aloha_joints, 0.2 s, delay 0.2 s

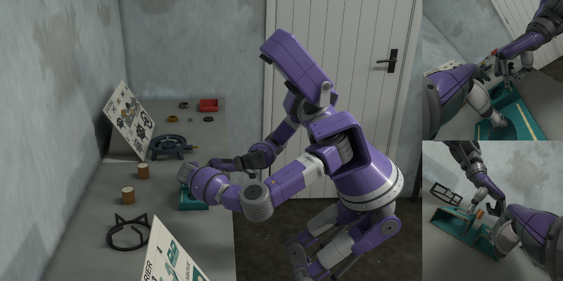R joints 50 33 -57 130 -35 -72 67, 501 -59 45, 65 4 -76, 75 3 66, 0, tips 21 44 80, 17 50 125, 6 44 75, -10 40 66. L joints 99 31 -75 81 118 -50 -60, 544 -34 60, 1 -37 -93, -1 93 -37, 70, tips 16 11 123, 16 -106 124, 6 -44 74, -10 -40 66. Torso joints 351. Base. Camera 471 1374 946, 0 -89 -45, -100 1 -3
[1.727, 0.541, -1.304, 1.417, 2.064, -0.876, -1.055, 0.73, 0.016, 0.011, 0.123, 0.016, -0.106, 0.124, 0.006, -0.044, 0.074, -0.010, -0.040, 0.066, 0.875, 0.582, -0.997, 2.267, -0.614, -1.249, 1.171, 0.00, 0.021, 0.044, 0.080, 0.017, 0.050, 0.125, 0.006, 0.044, 0.075, -0.010, 0.040, 0.066, 0.351, 0.000, 0.000, 0.000]

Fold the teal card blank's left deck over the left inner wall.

[1.728, 0.548, -1.298, 1.416, 2.069, -0.884, -1.057, 0.70, 0.016, 0.008, 0.123, 0.015, -0.105, 0.124, 0.006, -0.044, 0.074, -0.010, -0.040, 0.066, 0.872, 0.581, -1.000, 2.250, -0.609, -1.244, 1.175, 0.00, 0.021, 0.045, 0.080, 0.016, 0.047, 0.123, 0.006, 0.044, 0.074, -0.010, 0.040, 0.066, 0.351, 0.000, 0.000, 0.000]
